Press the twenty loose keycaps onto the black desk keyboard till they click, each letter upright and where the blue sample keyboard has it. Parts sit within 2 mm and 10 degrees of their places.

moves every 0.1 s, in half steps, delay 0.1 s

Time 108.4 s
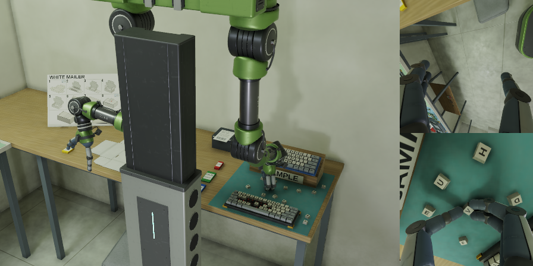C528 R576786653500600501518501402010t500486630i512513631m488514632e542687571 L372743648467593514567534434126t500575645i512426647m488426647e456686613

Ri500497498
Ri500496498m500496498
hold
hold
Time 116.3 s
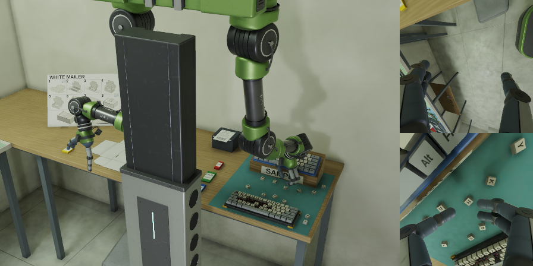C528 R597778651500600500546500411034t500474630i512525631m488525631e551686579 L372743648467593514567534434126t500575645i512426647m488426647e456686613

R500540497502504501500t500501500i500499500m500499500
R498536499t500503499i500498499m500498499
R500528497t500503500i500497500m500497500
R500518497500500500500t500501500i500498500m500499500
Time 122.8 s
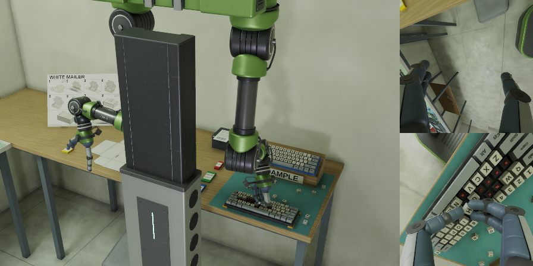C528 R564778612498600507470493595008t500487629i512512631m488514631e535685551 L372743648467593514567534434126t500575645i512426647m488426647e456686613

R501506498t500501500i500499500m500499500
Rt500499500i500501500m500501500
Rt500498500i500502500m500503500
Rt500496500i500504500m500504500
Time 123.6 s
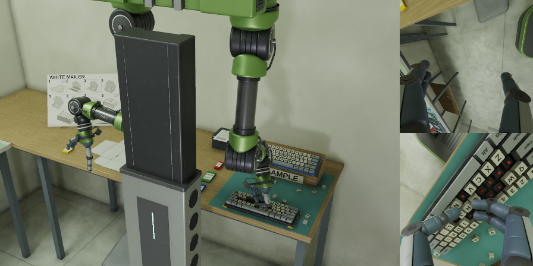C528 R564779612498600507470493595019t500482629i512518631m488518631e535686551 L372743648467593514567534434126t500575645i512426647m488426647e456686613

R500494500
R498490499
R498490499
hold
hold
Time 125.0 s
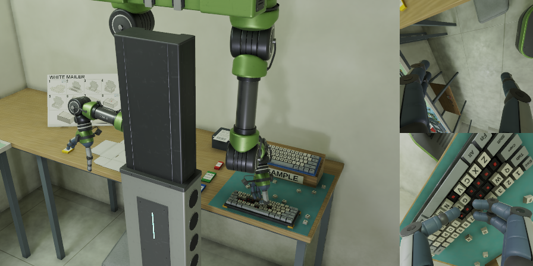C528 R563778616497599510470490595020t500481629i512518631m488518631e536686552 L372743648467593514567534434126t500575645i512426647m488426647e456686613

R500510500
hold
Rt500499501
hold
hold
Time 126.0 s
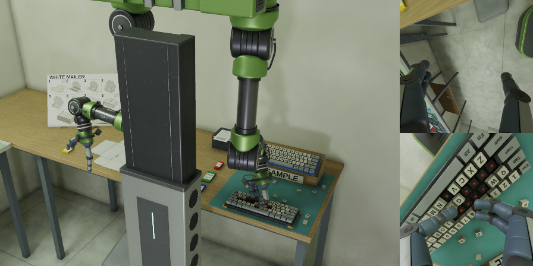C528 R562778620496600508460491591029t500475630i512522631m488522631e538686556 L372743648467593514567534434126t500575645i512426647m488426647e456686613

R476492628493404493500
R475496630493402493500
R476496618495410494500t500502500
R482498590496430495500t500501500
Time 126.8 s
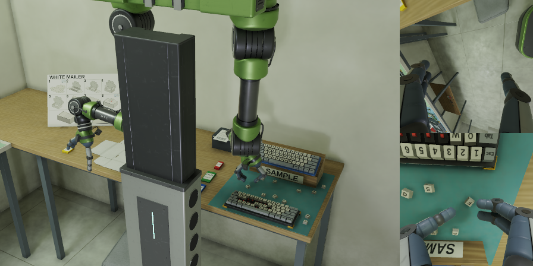C528 R556777652500600499406500533034t500474630i512525631m488525631e541686579 L372743648467593514567534434126t500575645i512426647m488426647e456686613

hold
hold
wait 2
R501512498t500501499i500499499m500499499
R501526498t500504499i500497499m500497499
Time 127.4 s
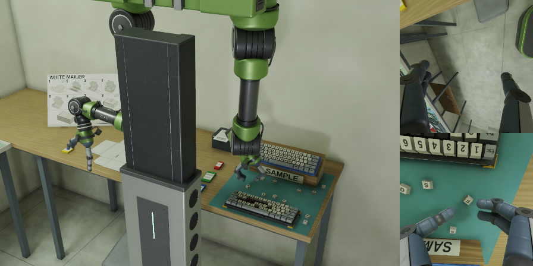C528 R556777653500600500405500531034t500474630i512525631m488525631e541686580 L372743648467593514567534434126t500575645i512426647m488426647e456686613

R501538498t500505500i500495500m500495500
R500542497501502498500i500495500m500495500
R500538497t500500501i500499500m500499500
R500528497t500503499i500498499m500498499
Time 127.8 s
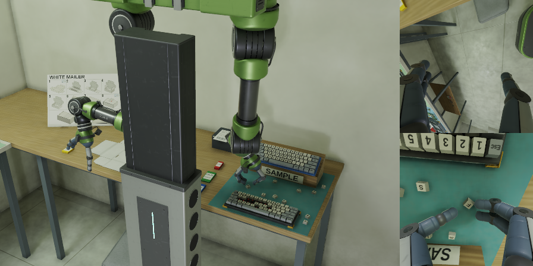C528 R556782653500600500405500531026t500478629i512521631m488521631e541686582 L372743648467593514567534434126t500575645i512426647m488426647e456686613

R500518497t500501500i500499500m500499500
Rt500503498i500497499m500497499
Rt500504498i500497499m500497499
Rt500501500i500499500m500499500
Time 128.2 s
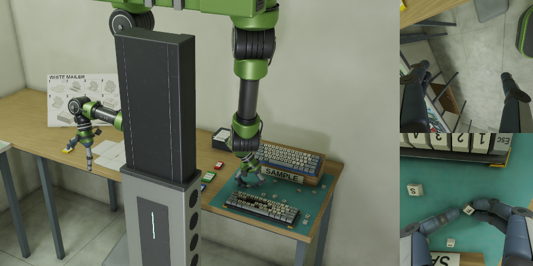C528 R556786653500600500405500532023t500480629i512519630m488520630e540686585 L372743648467593514567534434126t500575645i512426647m488426647e456686613

Rt500502500i500499500m500499500
Rt500503502i500496501m500496501
hold
Rt500504501i500496501m500496501
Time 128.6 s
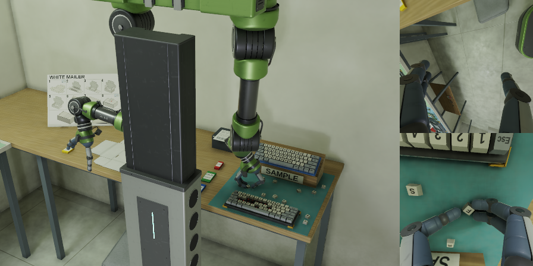C528 R556786653500600500405500532016t500483629i512516630m488517630e540686585 L372743648467593514567534434126t500575645i512426647m488426647e456686613

Rt500504500i500495500m500495500
Rt500505500i500495500m500495500
Rt500501500i500499500m500499500
Rt500502498i500498498m500498498
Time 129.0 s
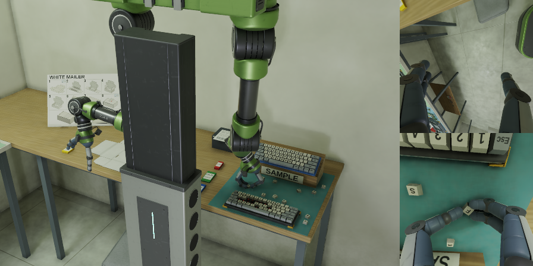C528 R556786653500600500405500532010t500486630i512513632m488513631e540686585 L372743648467593514567534434126t500575645i512426647m488426647e456686613

Rt500504496i500497497m500497497
Rt500504497m500497498
hold
Rt500503499
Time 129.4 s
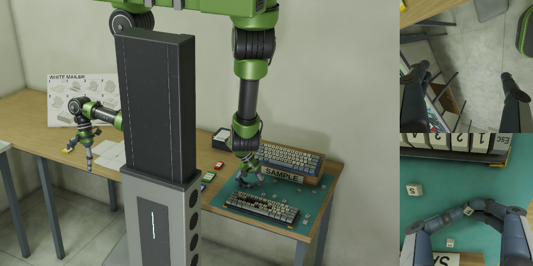C528 R556786653500600500405500532010t500487628i512513630m488514630e540686585 L372743648467593514567534434126t500575645i512426647m488426647e456686613

hold
hold
R501496498
R501490498499498502500
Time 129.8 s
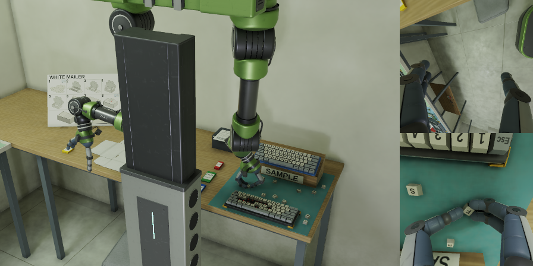C528 R556786653500600500405500532010t500487628i512513630m488514631e540686585 L372743648467593514567534434126t500575645i512426647m488426647e456686613

R501478496499496502500
R500466490500492503500
R501458468500482503500
R500456438502468504500
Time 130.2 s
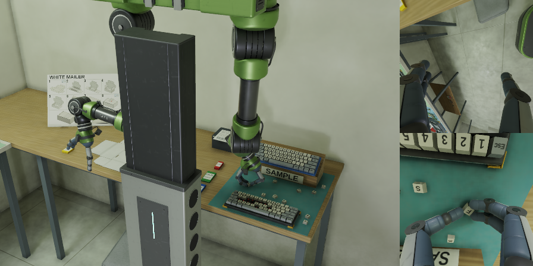C528 R556783652499600500404499529009t500487628i512513630m488514631e541686582 L372743648467593514567534434126t500575645i512426647m488426647e456686613

R501460402501450506500
R502470371503438507500
R503480356501432508500t500502500m500496498
R501490358500432507500
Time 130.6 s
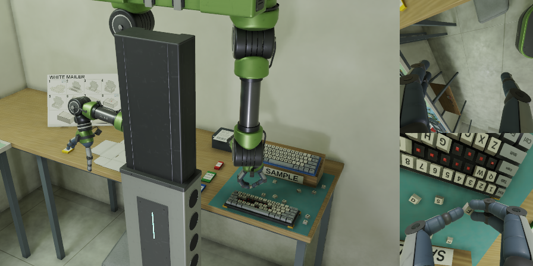C528 R556777637496600500400496503009t500487628i512513630m488514631e541687562 L372743648467593514567534434126t500575645i512426647m488426647e456686613

R502494385501444506500
R500498418500460503500
R501498454
R501500478500490500500
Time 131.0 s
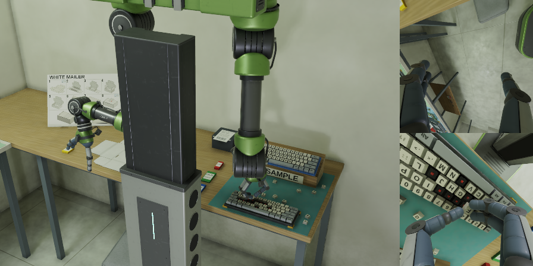C528 R556776619493600498404493473009t500487629i512513630m488513631e539683539 L372743647467593514567534434126t500575645i512426647m488426647e456686613

R500500493
hold
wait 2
R500504500
R500510500
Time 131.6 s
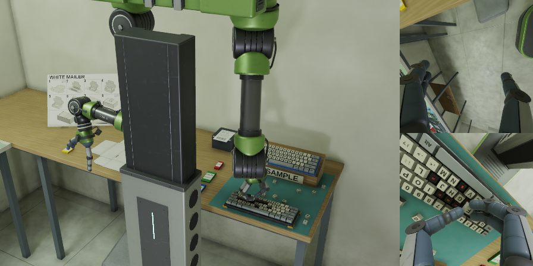C528 R556776618493600498405493470009t500487629i512513630m488513631e539682536 L372743648467593514567534434126t500575645i512426647m488426647e456686613

R500514500
R500516500
R500516500
R500512500i500498499
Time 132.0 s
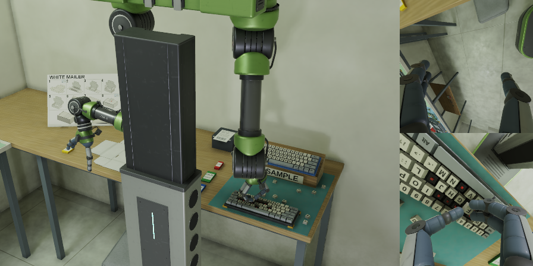C528 R556778618493600498405493470009t500487629i512513630m488513631e539682537 L372743648467593514567534434126t500575645i512426647m488426647e456686613

Rt500501500i500499500m500499500
Rt500499500i500501500m500501500
Rt500498500i500502500m500502500
Rt500496500i500504500m500504500
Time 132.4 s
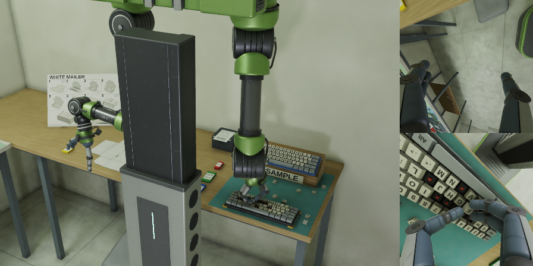C528 R556779618493600498405493471009t500487629i512513631m488513631e539682538 L372743648467593514567534434126t500575645i512426647m488426647e456686613

Rt500496500i500504500m500504500
Rt500496500
hold
hold
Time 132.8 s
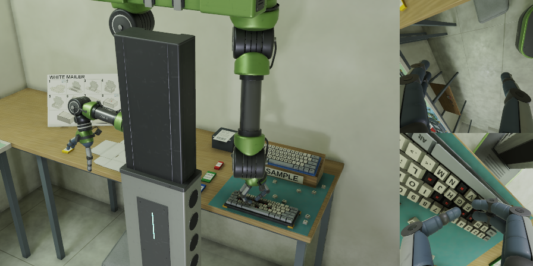C528 R556779618493600498405493471019t500481629i512517631m488518631e539682538 L372743648467593514567534434126t500575645i512426647m488426647e456686613

R500494500
R500490500
R500490497
hold
hold
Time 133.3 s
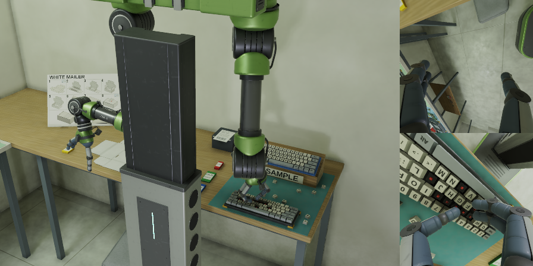C528 R556778618493600498405493471019t500481629i512518631m488518631e539682537 L372743648467593514567534434126t500575645i512426647m488426647e456686613

R500498500
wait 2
R492500497500500503500
R482500494499500504500
R474500491498500506500
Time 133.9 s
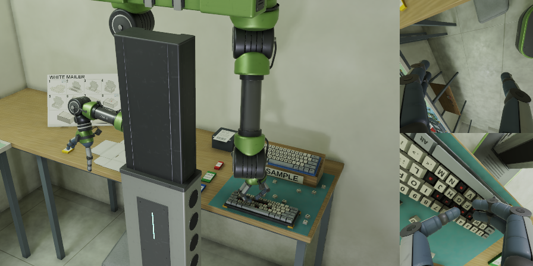C528 R556778618493600498405493470019t500481629i512518631m488518631e539682537 L372743648467593514567534434126t500575645i512426647m488426647e456686613

R474502491498500506500
R480508493
R490512497
R496512499
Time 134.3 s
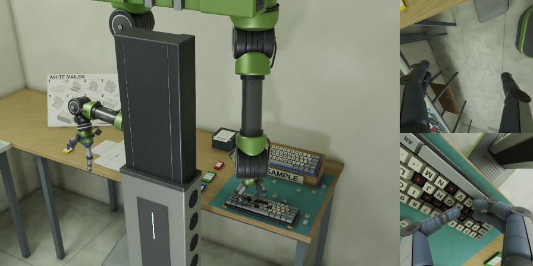C528 R552778616490599497405490471019t500481629i512518631m488518631e541682536 L372743648467593514567534434126t500575645i512426647m488426647e456686613

R498510499
hold
Rt500499501
hold
Rt500499502
hold
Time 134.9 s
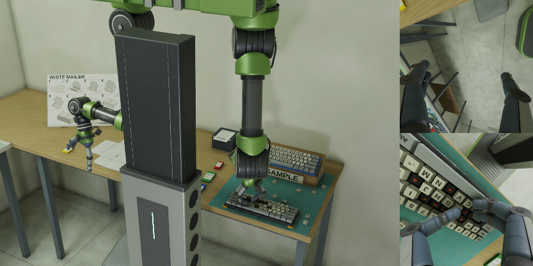C528 R552779617490599497405490471019t500482628i512518631m488518631e541682537 L372743648467593514567534434126t500575645i512426647m488426647e456686613

hold
R509500504500504500500t500494503i500504500m500504500
R523494512500510500500t500493503i500505500
R550488526501520496500t500488503i500507500m500507500
R576486542502530494500t500488502
R601488555501540491500t500495500
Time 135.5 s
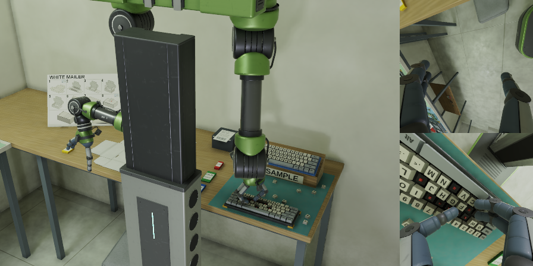C528 R555779618491600498404490475029t500476631i512522631m488522631e539682538 L372743647467593514567534434126t500575645i512426647m488426647e456686613

R615492563500546490500t500501499
R616496564500546490500t500504498
R608498559498544489500
R584498544500534490500
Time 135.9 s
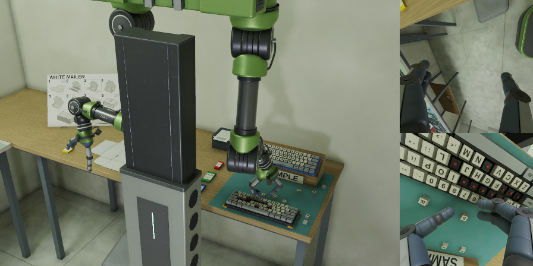C528 R571777628495600500400495498036t500472630i512525631m488525631e536686551 L372743648467593514567534434126t500575645i512426647m488426647e456686613

R559498531499524492500
R533498516
R515498506500506497500
hold
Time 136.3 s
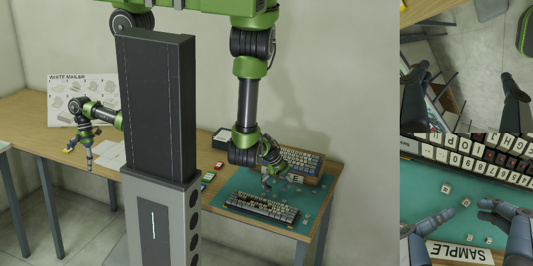C528 R583777634499600500401499514034t500474629i512525631m488525631e539687562 L372743648467593514567534434126t500575645i512426647m488426647e456686613

hold
hold
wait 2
R498514499t500501500i500499500m500499500
R498526499t500503499i500497499m500497499
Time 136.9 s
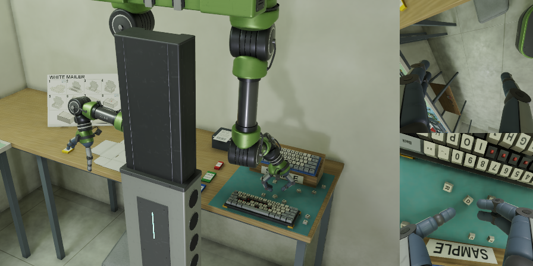C528 R584777634499600500401499515034t500474629i512525631m488525631e539687563 L372743648467593514567534434126t500575645i512426647m488426647e456686613

R498538499501498498500t500505500i500495500m500495500
R500542500i500495500m500495500
R500538500t500500501i500500501m500499500
R500528500t500502499i500498499m500498499
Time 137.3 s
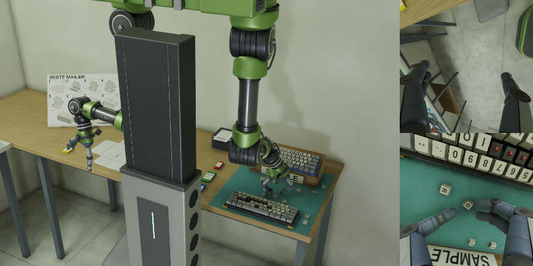C528 R584782634500600500401500514026t500478629i512521630m488521631e540687565 L372743648467593514567534434126t500575645i512426647m488426647e456686613

R498518499t500502500i500498500m500498500
Rt500502499i500498499m500498499
Rt500504499i500497499m500497499
Rt500503499
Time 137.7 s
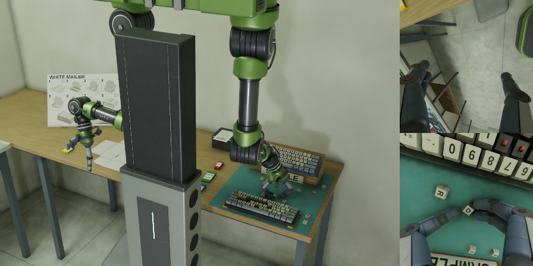C528 R584786634500600500401500514023t500480629i512519630m488519630e540687567 L372743648467593514567534434126t500575645i512426647m488426647e456686613

R501500498t500503499m500498500
Rt500502499i500498500m500498500
Rt500502500i500498500m500498500
Rt500502500i500498500m500498500
Rt500503502i500496501m500496501
hold
